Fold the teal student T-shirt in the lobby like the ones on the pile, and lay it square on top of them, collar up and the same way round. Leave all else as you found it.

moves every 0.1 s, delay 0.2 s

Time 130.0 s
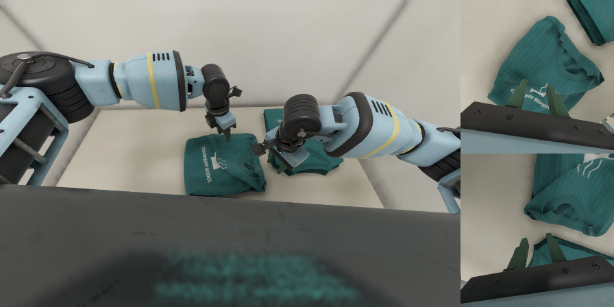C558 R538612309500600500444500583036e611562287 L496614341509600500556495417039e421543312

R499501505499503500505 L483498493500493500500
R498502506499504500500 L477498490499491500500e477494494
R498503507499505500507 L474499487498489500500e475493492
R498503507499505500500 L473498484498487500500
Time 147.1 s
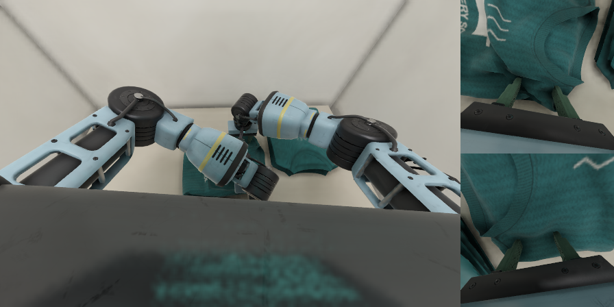C558 R513641354499599510400500493064e571569300 L518640304497594534600500508063e452559311

R501504499500500500491 L500503501500500500492
hold
R502503500500500499493 L501503501500500500493
R503504500 L502503501
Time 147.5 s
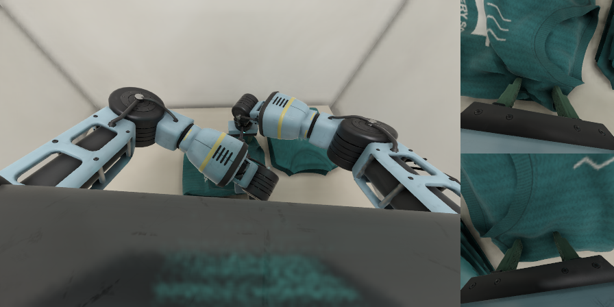C558 R513641354498599510400499493056e572569300 L518640304497594534600500508056e453560310

R504504501500500499493 L502503500499501500493
R504504501 L502503500
R504504500500500499492 L502503501500500499492
R504504500 L502503501
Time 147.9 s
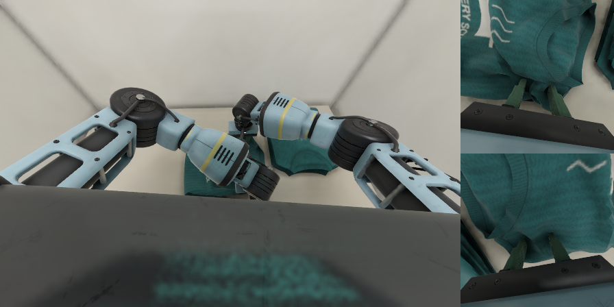C558 R513641354498599511400499493044e572569300 L518640304497594534600501507044e453560310

R504504501500500499493 L502503500500500500493
R505504501 L502503500
R505504500500500498492 L502503501499500500492
R504504500 L502503501
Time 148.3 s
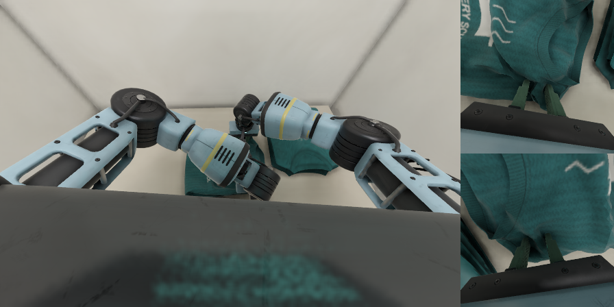C558 R514641354498599511400499493031e573569300 L519640304497594535600500507031e454560310

R504504501499500499493 L502503501500500499492
L503503501
R504504500500500499492 L503503501500500500492
R504505500
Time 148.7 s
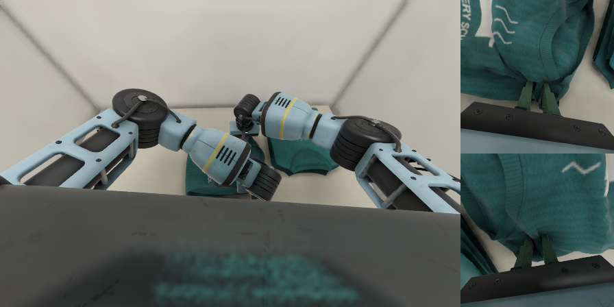C558 R515641354498599510400499493019e573569300 L520641304498594534600500508019e454560310

R504504501500500499493 L502504500499500500493
R505504501500500499493 L502504500499500500493
R504505500 L502503500
R504505500 L503503500
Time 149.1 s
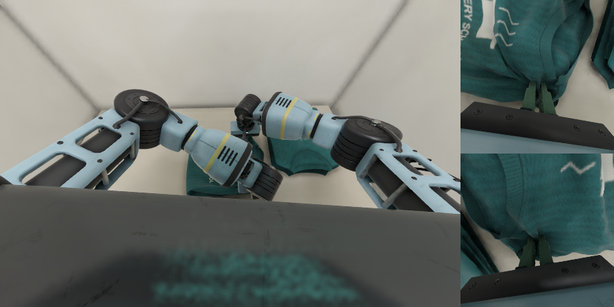C558 R516641355499599511400500493008e574569300 L521641305497594534600500508008e455560310

hold
R504504501
hold
hold
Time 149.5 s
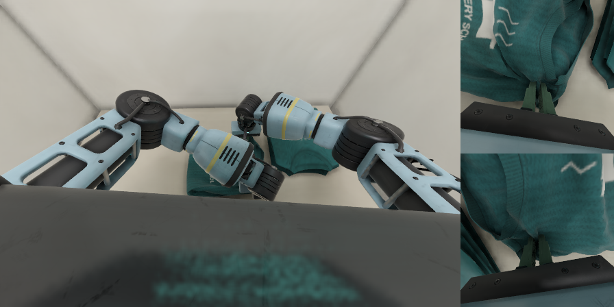C558 R516641354499599511400500493008e574569300 L521641304497594534600501508008e456561310

R502505500 L501504501
hold
L501503500
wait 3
R502499501 L500498500500501499500
R502493501 L500492500
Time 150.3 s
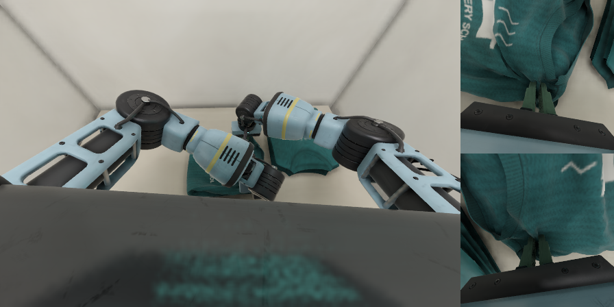C558 R516641354499599511400500493008e574569300 L521641304497594534600501508008e456561310

R502488501 L499487501
R501484500499500500500 L499483500
R500481500499500500490 L499482500
R499481500 L499482500
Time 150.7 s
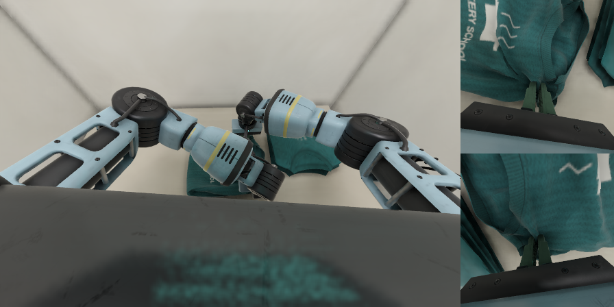C558 R517637354499599510400500493006e576566300 L521636304498594534600500507007e454558310

R500484500 L498485500e496488502
R500488500 L499488500500500499500e497489502
R500493500 L500493500
hold
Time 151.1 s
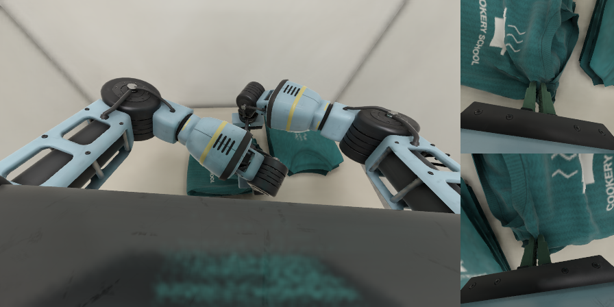C558 R517630355499599510400500493005e577563302 L520629305498594534600499507007e453553312

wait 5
R500501500
hold
hold
hold
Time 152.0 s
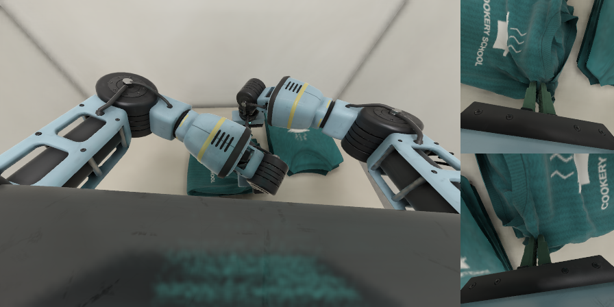C558 R517629354499600510400500493005e577562301 L520628304499594534600499507007e452553312

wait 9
R495495500500501501500 L495496499
R491489501 L490491499499500501500
R489486501 L487487500
R488486500500500501500 L487486499500501501500
R487484500 L487484499
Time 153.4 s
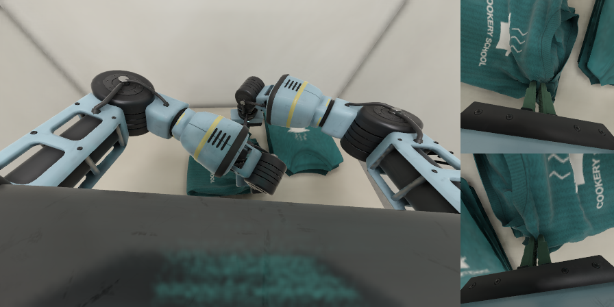C558 R514626355499600510400499493005e575561302 L517625304498594534600500507007e449550312

R487483500500501501500 L486483500500501501500
R487482501500501501500 L484483500500501502500
R487481502500501502500 L484482500500501502500
R487479502499502502500 L484480500500501502500e486483501
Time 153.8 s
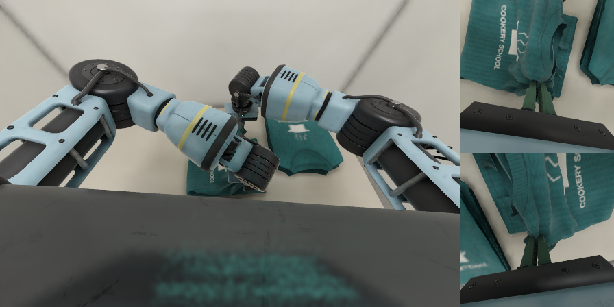C558 R509619355497599510400498494005e571557303 L511618304497594534600501505007e443546313

R487479501499502502500 L484479501500502502500e486481500
R487478501500502502500 L484477501500502503500
R488477502500503503500 L483476502499502503500
R488476502500503503500 L484475502500503503500
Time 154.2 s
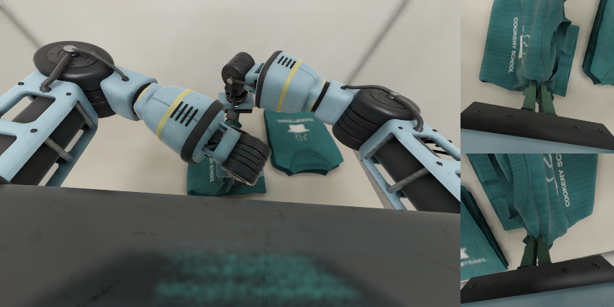C558 R503609355495599509400495497005e567553304 L504609304496594534600504503007e436538314

R489474503500503503500 L484474502500504503500
R492473503500504503500 L485474502500503503500
R495472503501504503500 L487473503500503504500
R496472503501504504500 L489472503500504504500e490478495
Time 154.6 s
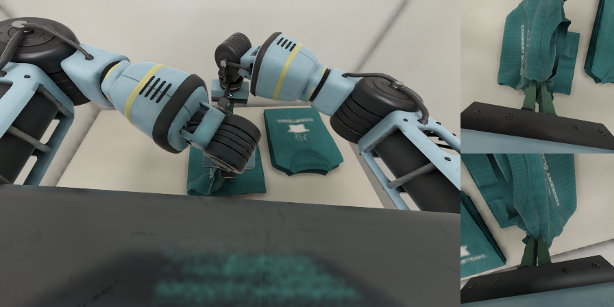C558 R498598356491599509400490502005e565548305 L497598305493594534600508498007e429530312

R498470504500505504500 L490471503500505504500
R501470504500506504500 L490470504500506504500
R502469505501507504500 L489469506501507505500
R505468505502510505500 L488468508501509505500
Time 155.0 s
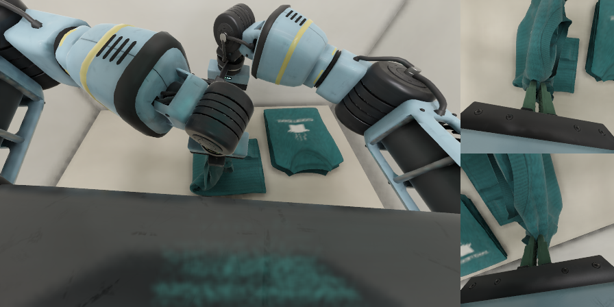C558 R497585358486598511402485509005e565542305 L492585306491593535599513491007e424521310

R507466505502512505500 L487467509501511505500
R509466505503513505500 L485466511502513506500
R509466505504515505500 L484466512503514507500
R510466505504516506500 L484466513503515506500e480482486
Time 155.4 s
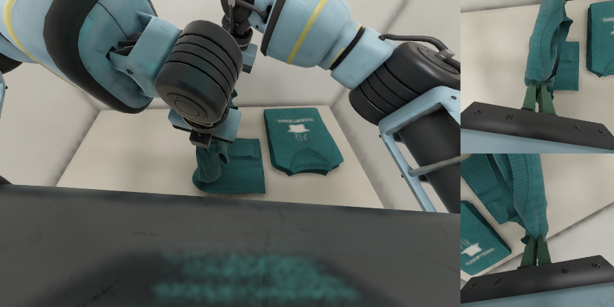C558 R499571360481597516405477523005e569535305 L486570310489592538595521476007e416514306

R511466504504516506500 L485466513503515506500e479485487
R511466503505515505500 L486467514503515506500e482491489
R509467503505514504500e507489497 L489469514504514505500e484491489
R505482501502509502500e504494498 L493482509503508503500
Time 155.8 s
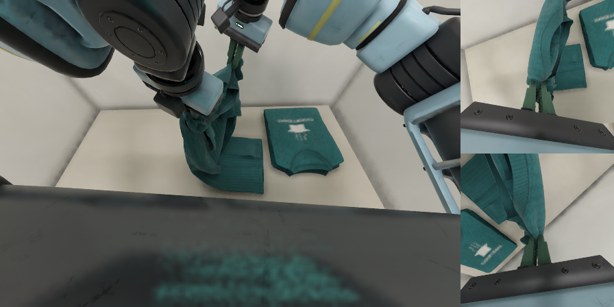C558 R504556362478594527416468543005e575529303 L480555316490589545585531457007e407508300

R502496500 L497494503
R501498501501500500500 L500498501500500501500
hold
R500500500
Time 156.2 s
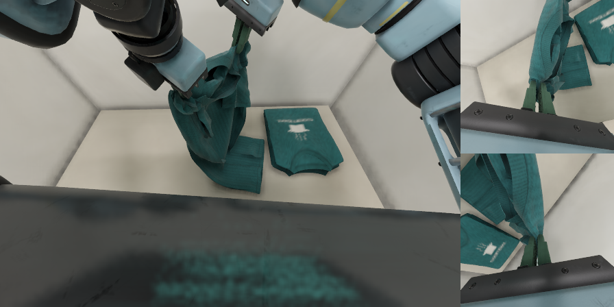C558 R506549362479592533422464551005e576527303 L477548319492587548579535450007e405507298

hold
hold
hold
R500499500
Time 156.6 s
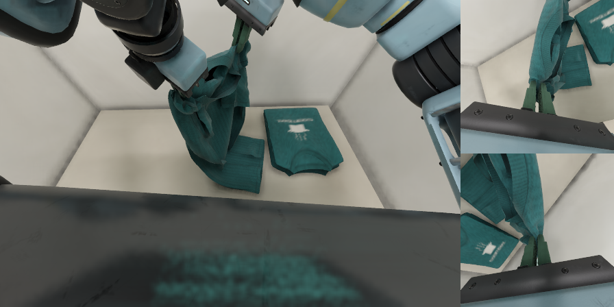C558 R506549362479592533421464550005e576527303 L477548319491587548579536450007e405506298

hold
hold
hold
hold
